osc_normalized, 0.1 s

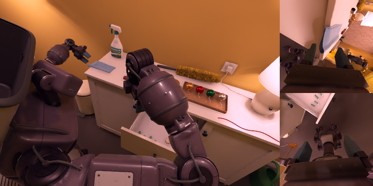R 527 -55 531, 0 0 -100, 0 -100 0, 94. L 407 704 255, 62 -62 -48, 34 -34 88, 56. Camera 360 -423 972, 31 64 -71, 93 -36 8

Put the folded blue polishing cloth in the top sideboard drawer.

[0.000, 0.001, 0.000, 0.000, 0.000, 0.000, -1.00, 0.044, -0.029, -0.034, 0.000, -0.004, 0.008, -0.14]
